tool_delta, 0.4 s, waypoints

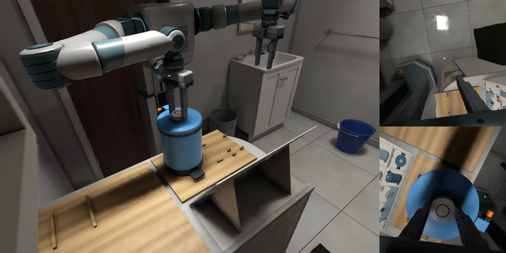R -63 384 668, 0 100 0, -75 0 66, 55. L 328 306 948, 0 100 0, 53 0 -85, 60. Base. Camera 655, -3 56 83, 100 5 0

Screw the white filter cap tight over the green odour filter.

R499500501501500500514 L500500500 B500500500
